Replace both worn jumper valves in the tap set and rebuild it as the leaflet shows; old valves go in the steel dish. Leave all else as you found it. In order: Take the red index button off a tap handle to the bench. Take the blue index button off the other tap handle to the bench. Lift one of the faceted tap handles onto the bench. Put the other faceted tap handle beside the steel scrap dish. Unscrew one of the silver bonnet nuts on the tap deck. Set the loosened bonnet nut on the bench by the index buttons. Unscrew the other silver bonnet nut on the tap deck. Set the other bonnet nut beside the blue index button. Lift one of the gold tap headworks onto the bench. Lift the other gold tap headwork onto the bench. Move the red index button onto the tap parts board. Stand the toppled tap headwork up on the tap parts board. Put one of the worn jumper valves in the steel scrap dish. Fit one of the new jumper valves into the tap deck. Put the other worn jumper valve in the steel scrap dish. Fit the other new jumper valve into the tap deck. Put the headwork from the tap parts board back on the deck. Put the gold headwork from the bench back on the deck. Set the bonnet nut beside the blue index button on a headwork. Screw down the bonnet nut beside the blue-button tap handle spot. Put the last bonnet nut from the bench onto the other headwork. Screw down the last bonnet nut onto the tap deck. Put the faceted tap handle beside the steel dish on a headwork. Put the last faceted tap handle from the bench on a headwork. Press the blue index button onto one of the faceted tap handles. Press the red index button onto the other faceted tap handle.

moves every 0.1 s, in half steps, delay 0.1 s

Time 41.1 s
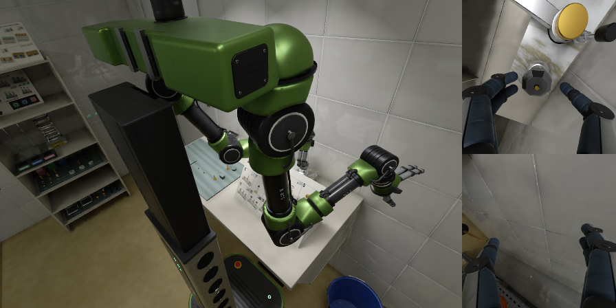C538 R635663387582550527543414529126t500425646i512574647m488574647e522652350 L572700474499600500542500591067t500543645i512459646m488458646e481642438

hold
L497508499
hold
hold
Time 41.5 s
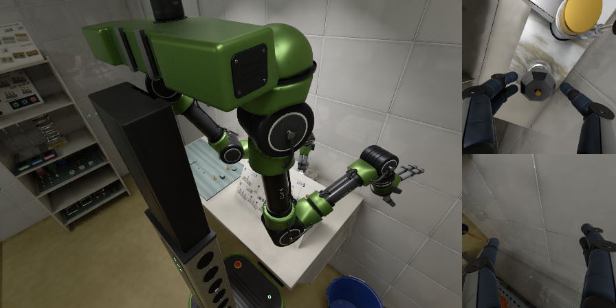C538 R635663387582550527543414529126t500425646i512574647m488574647e522652350 L573704474500600500543500590067t500543645i512459646m488458646e481642438

hold
Lt500496500i500504500m500504500
Lt500495500i500505500m500505500
Lt500495500m500505500
Lt500495500i500505500m500505500
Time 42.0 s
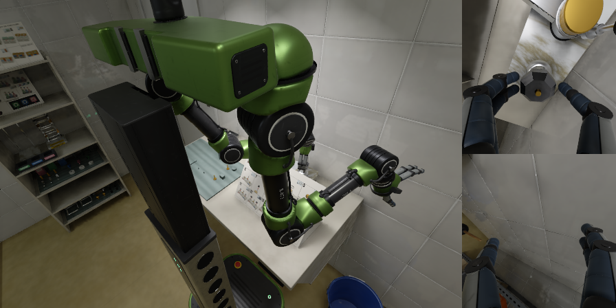C538 R635663387582550527543414529126t500425646i512574647m488574647e522652350 L573704474500600500543500590061t500539645i512462646m488462646e481642438

Lt500495500i500505500m500505500
Lt500495500i500505500m500505500
Lt500495500i500505500m500505500
Lt500495500i500505500m500505500
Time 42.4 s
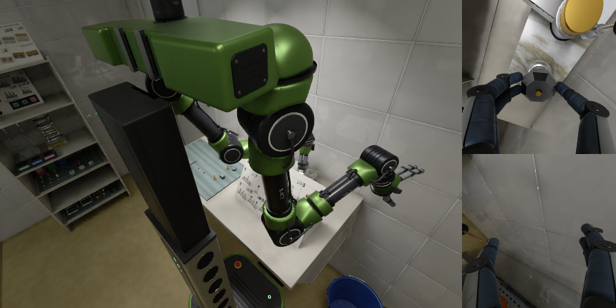C538 R635663387582550527543414529126t500425646i512574647m488574647e522652350 L573704474500600500543500590050t500534646i512467646m488467647e481642438

Lt500499500i500501500m500501500
Lt500495499i500503500m500503500
L497496499t500491498i500506499m500506499
L497486499t500488497i500508498m500509498
L497470499
L497448499i500510498m500510498
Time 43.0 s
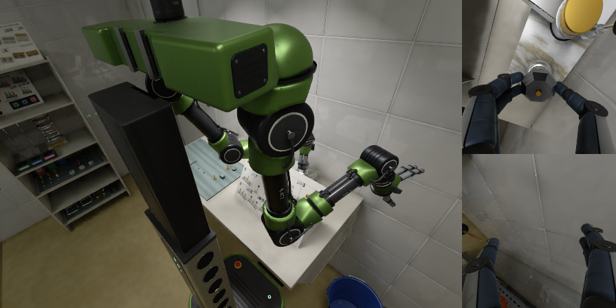C538 R635663387582550527543414529126t500425646i512574647m488574647e522652350 L573704474500600500543500590047t500532645i512468647m488467647e481642438

L495430503
L481420518500496500500
L463422539500490500500
L438436565500484500500
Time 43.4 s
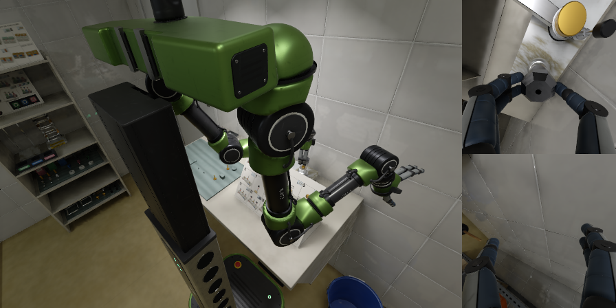C538 R635663387582550527543414529126t500425646i512574647m488574647e522652350 L572695474500600500543500590047t500532645i512468646m488468646e481642438

L419454586500478500500
L405472599500474500500
L398486605500472500500
L397494608500472500500
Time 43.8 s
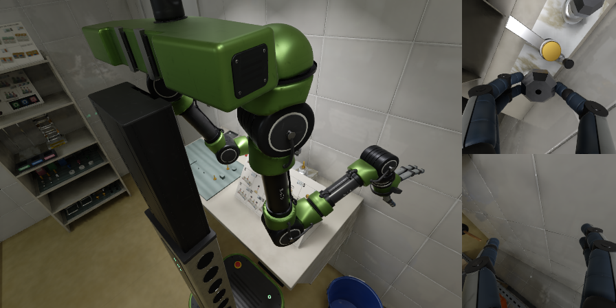C538 R635663387582550527543414529126t500425646i512574647m488574647e522652350 L562686486500600500533500594047t500532645i512468646m488468646e475644440

L397502608501470502500
L397508608501470502500
L397514608501470502500
L397518608500470500500
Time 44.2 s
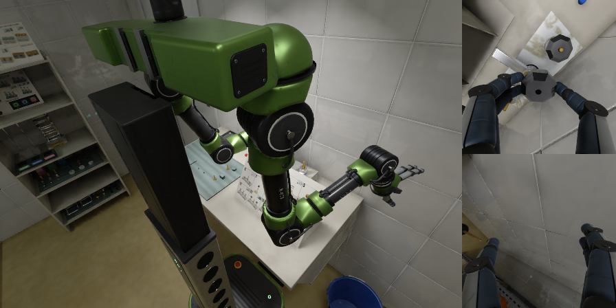C538 R635663387582550527543414529126t500425646i512574647m488574647e522652350 L546686503500600500518500598047t500532645i512468646m488468646e469646444

L399522607500470500500
L399526607501470502500
L399530607503470501500
L399534604503470501500
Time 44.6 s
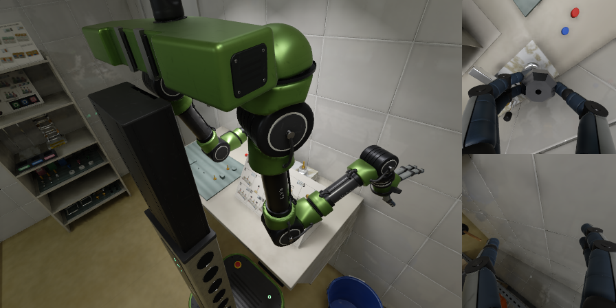C538 R635663387582550527543414529126t500425646i512574647m488574647e522652350 L531690519500600499502501600047t500532645i512468646m488468646e464647448

L399538604502470499500
L401542603500470500500
L403546602500472500500
L406552600501474502500
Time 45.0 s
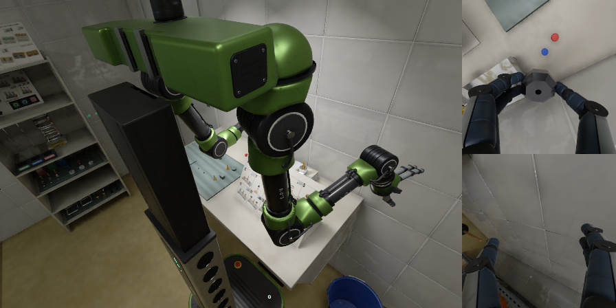C538 R635663387582550527543414529126t500425646i512574647m488574647e522652350 L516696536500600499486501599047t500532645i512468646m488468646e461646453

L406560596503474501500
L411570593503476501500
L413578589503478501500
L423590581502480499500
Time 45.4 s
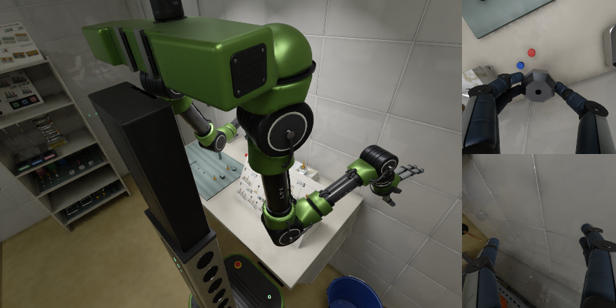C538 R635663387582550527543414529126t500425646i512574647m488574647e522652350 L502705551500600499473501596047t500532645i512468646m488468646e460644462

L433602571502484499500
L449608551502488499500
L464602533503492501500
L481580516
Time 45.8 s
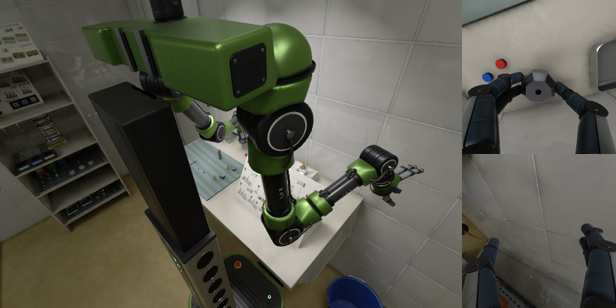C538 R635663387582550527543414529126t500425646i512574647m488574647e522652350 L491720564500600499463501593047t500532645i512468646m488468646e461638473

L491554505
hold
L500510496500500500500
hold
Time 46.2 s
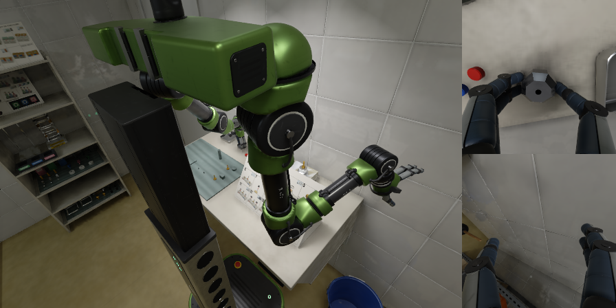C538 R635663387582550527543414529126t500425646i512574647m488574647e521652350 L488731566500600500462500592047t500532645i512468646m488468646e464631482

hold
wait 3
Lt500492499i500507499m500507499
L498496497t500497500i500502500m500502500
Lt500501500i500499500m500499500
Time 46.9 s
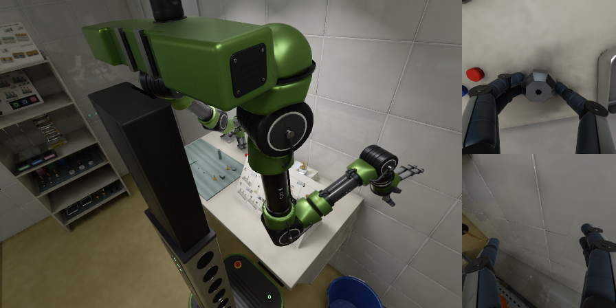C538 R635663387582550527543414529126t500425646i512574647m488574647e521652350 L488732566500600500462500592047t500532645i512468646m488468646e464631482

L499494498t500502500i500498500m500498500
L499478498t500503500i500497500m500497500
L502458496t500504500i500496500m500496500
L511426484t500509500i500492500m500492500
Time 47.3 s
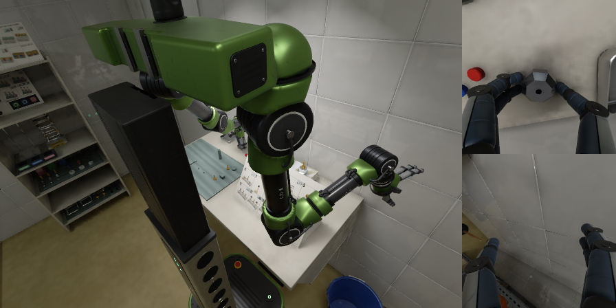C538 R635663387582550527543414529126t500425646i512574647m488574647e522652350 L488731566500600500462500592051t500534645i512466646m488466647e464632481

L524404467
L543392447
L560394429t500502500
L573402415
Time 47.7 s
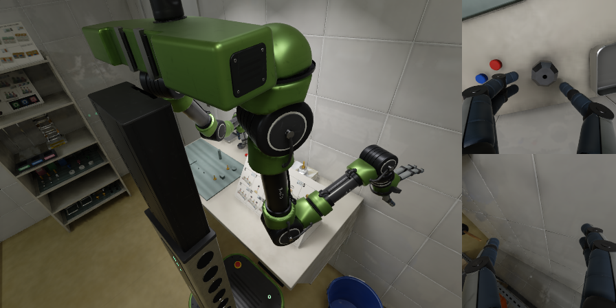C538 R635662387582550527543414529126t500425646i512574647m488574647e521652350 L491719563500600500461500592066t500543645i512459646m488459647e461639471

L582412407
L586424402
L590434397
L592442393499502498500
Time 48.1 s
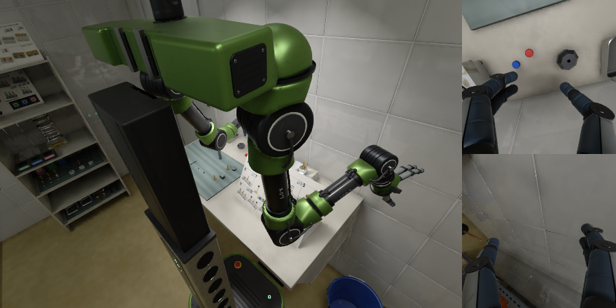C538 R635663387582550527543414529126t500425646i512574647m488574647e522652350 L503704549500600501462499592067t500543645i512458646m488458647e462643461

L594448392499504498500
L596456391
L598466390498504501500
L599478389498504501500
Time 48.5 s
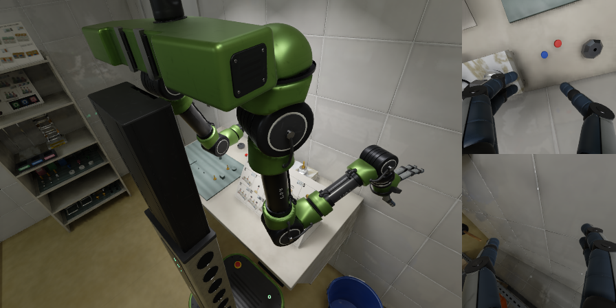C538 R635663387582550527543414529126t500425646i512574647m488574647e522652350 L518696533500600501463499593068t500543645i512458646m488458647e464645454

L597494393498504501500
L579522411499504498500
L556546434
L530558461499502498500
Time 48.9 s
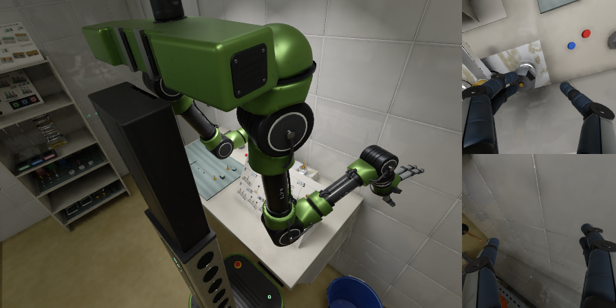C538 R635663387582550527543414529126t500425646i512574647m488574647e522652350 L533695517500600501465499594068t500543645i512458646m488458647e469645450

L514554480
L503538493
hold
L499508498
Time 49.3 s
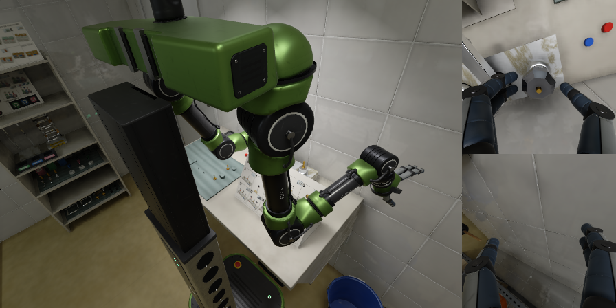C538 R635663387582550527543414529126t500425646i512574647m488574647e522652350 L537703512500600500466500594068t500543645i512458646m488458647e471645448

hold
hold
hold
Lt500496500i500504500m500504500
Lt500495500i500505500m500505500
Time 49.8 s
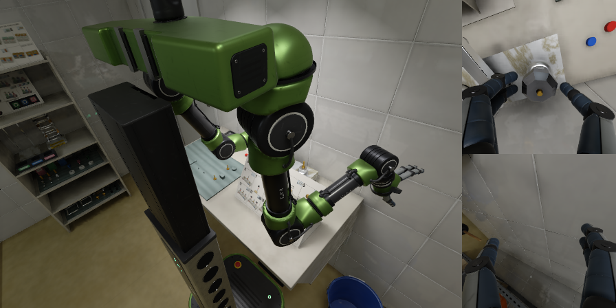C538 R635663387582550527543414529126t500425646i512574647m488574647e522652350 L537704512500600500466500594067t500543645i512458646m488458647e471645448

Lt500495500i500505500m500505500
Lt500495500i500505500m500505500
Lt500495500i500505500m500505500
Lt500495500i500505500m500505500
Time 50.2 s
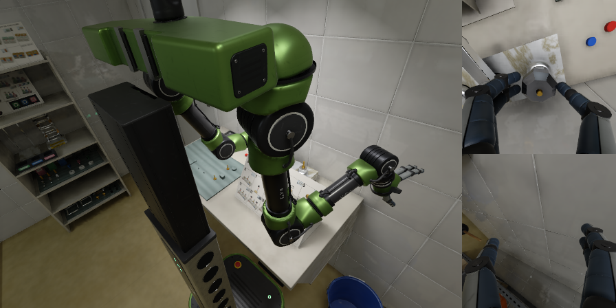C538 R635663387582550527543414529126t500425646i512574647m488574647e522652350 L537704512500600500466500594056t500537645i512464646m488464647e471645448

Lt500495500i500505500m500505500
Lt500495500i500505500m500505500
Lt500501500i500501500m500501500
Lt500496499i500503499m500503499
Lt500491498i500506499m500506499
Lt500487497i500508498m500508498
hold
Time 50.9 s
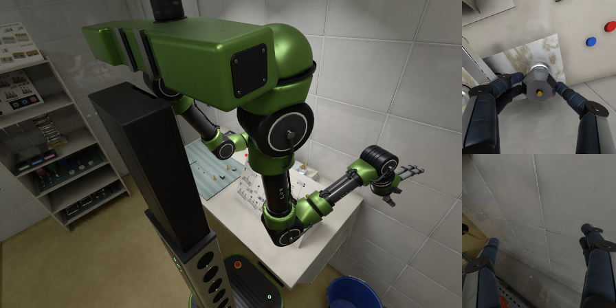C538 R635663387582550527543414529126t500425646i512574647m488574647e522652350 L537704512500600500466500594047t500533645i512468646m488468646e471645448

Li500509499m500509499
L497496499
L497484499
L499468498m500509498
L499446498
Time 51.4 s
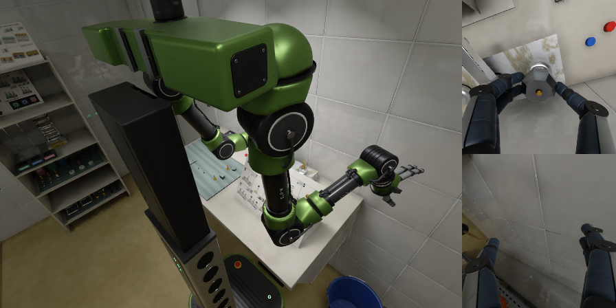C538 R635663387582550527543414529126t500425646i512574647m488574647e522652350 L537703512500600500466500594047t500532645i512468647m488468647e471645448

L496430500
L476428514500496500500
L451438531500490500500
L420466553500484500500
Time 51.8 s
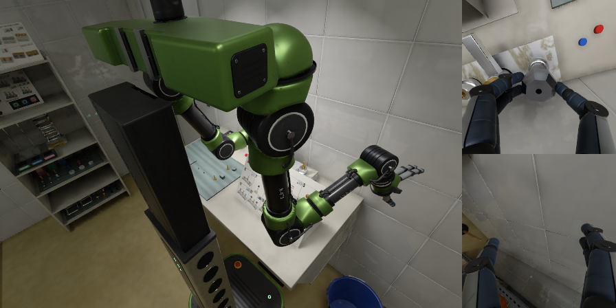C538 R635663387582550527543414529126t500425646i512574647m488574647e522652350 L536693513501600500465500594047t500532645i512468647m488468647e470645448

L397492569500478500500
L382516580500474500500
L377530583501472502500
L377540583501472502500
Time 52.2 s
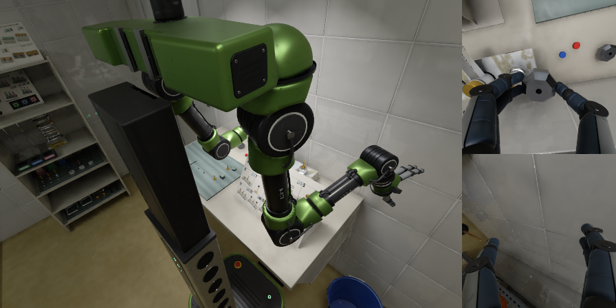C538 R635663387582550527543414529126t500425646i512574647m488574647e522652350 L521692524501600500454500589047t500532645i512468647m488468647e465646450

L377546583501472502500
L379550582500472500500
L379554579500472500500
L379558579500474500500
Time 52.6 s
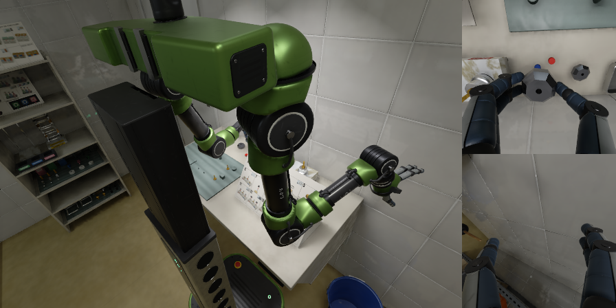C538 R635663387582550527543414529126t500425646i512574647m488574647e522652350 L505698535500600500443500582047t500532645i512468647m488468647e460646454

L381562578501474502500
L383566577501476502500
L386570575501476502500
L388574574501478502500
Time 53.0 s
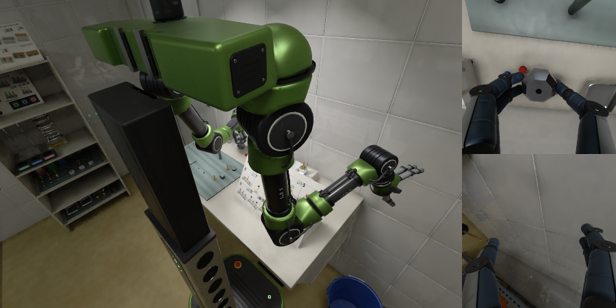C538 R635663387582550527543414529126t500425646i512574647m488574647e522652350 L484710549500600499431501572047t500532645i512468647m488468647e457645460

L393580571503478501500
L406586561503482501500
L424588548503486501500
L450574530502490499500
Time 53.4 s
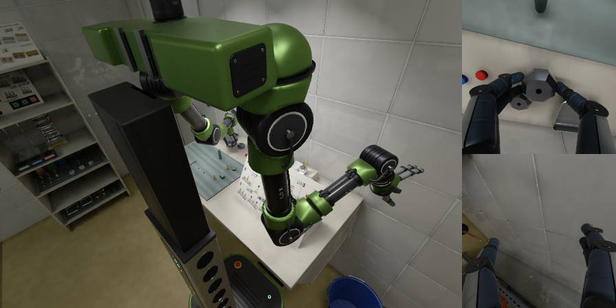C538 R635663387582550527543414529126t500425646i512574647m488574647e522652350 L469723560500600499423500564047t500532645i512468647m488468647e454641470

L474554515
L489530504
L497514499
hold
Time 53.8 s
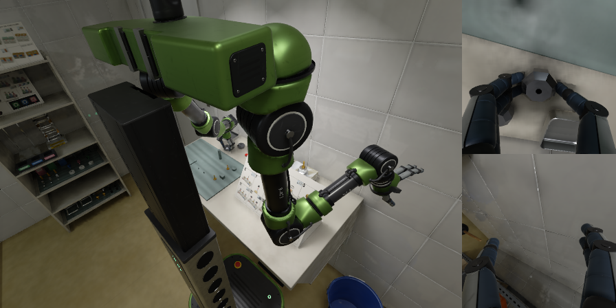C538 R635663387582550527543414529126t500425646i512574647m488574647e522652350 L464731563500600500421500562047t500532645i512468647m488468647e455636478

hold
hold
hold
Lt500492499i500507499m500507499
L499496498t500497500i500502500m500502500
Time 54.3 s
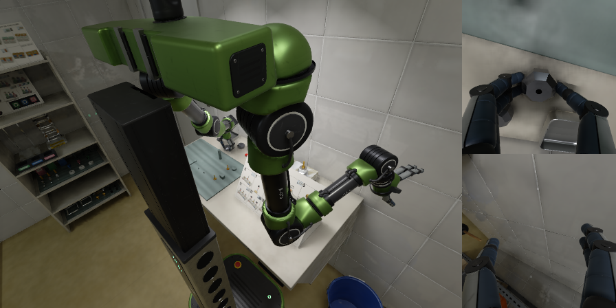C538 R635663387582550527543414529126t500425646i512574647m488574647e522652350 L464732563500600500421500562047t500532645i512469647m488468646e455636479

Lt500501500i500499500m500499500
L499494498t500502500i500498500m500498500
L499478498t500503500i500496500m500497500
L502456496500502500500t500504500i500496500m500496500
L520432483500512500500t500508500i500491500m500492500
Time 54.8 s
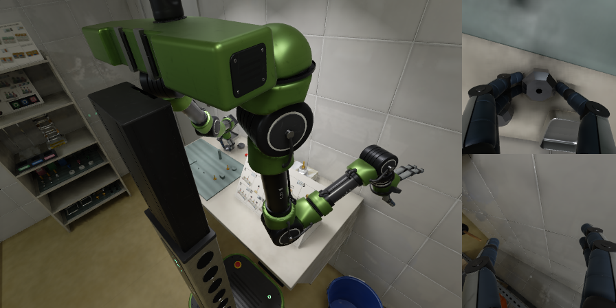C538 R635663387582550527543414529126t500425646i512574647m488574647e522652350 L464731563500600500421500562051t500535645i512466647m488466647e455636478

L542416468500524500500i500493500
L570414446497538499500
L592422431497552499500
L611434420496562498500
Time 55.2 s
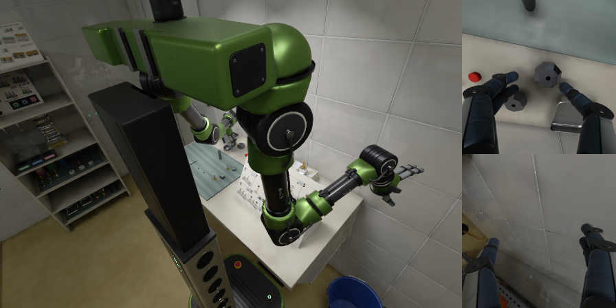C538 R635662387582550527543414529126t500425646i512574647m488574647e522652350 L469720560500600500428500569066t500542645i512459647m488459647e454642469

L619444415496568498500
L623452413496570498500
L624460412496572498500
L627466412495574499500
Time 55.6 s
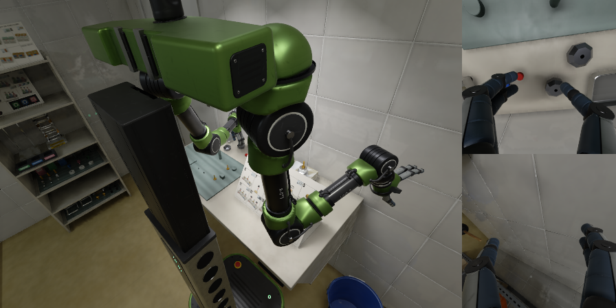C538 R635663387582550527543414529126t500425646i512574647m488574647e522652350 L487711548501600498455502589067t500543645i512458647m488459647e454647457

L627470412495574499500
L628476410495574499500
L628480410495574499500
L628488410495576499500
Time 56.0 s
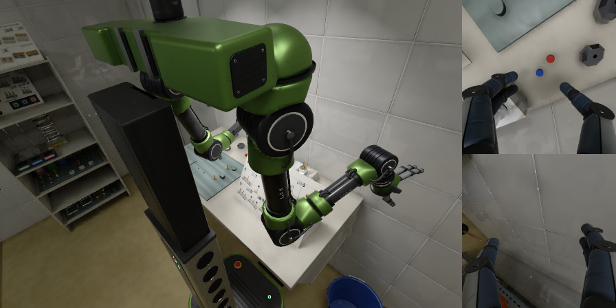C538 R635663387582550527543414529126t500425646i512574647m488574647e522652350 L506706534499600495492504600067t500543645i512458647m488459647e456648450

L628496410495574499500
L624508414495572499500
L613520423495564499500
L583532441496548500500
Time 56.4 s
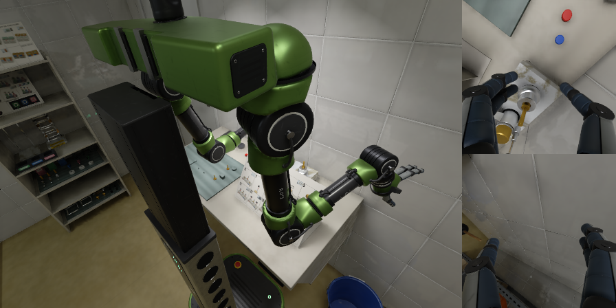C538 R635663387582550527543414529126t500425646i512574647m488574647e522652350 L526705521497600494532507595067t500543645i512458647m488459647e460648448

L552538462497530499500
L525530480499516498500
hold
hold
